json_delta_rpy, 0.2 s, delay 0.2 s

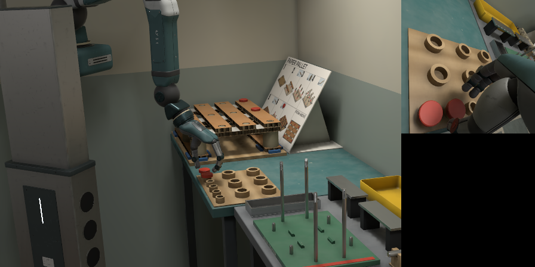R 59 -464 41, 0 0 -100, -3 -100 0, 47, tips 15 16 124, 22 78 126, 4 78 126. Base. Camera -1341 -1272 563, 83 49 -25, 49 -87 -6

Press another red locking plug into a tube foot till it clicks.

{"arm": {"position": {"x": 0.0, "y": -0.2, "z": -3.8}, "grip": 0.50}}
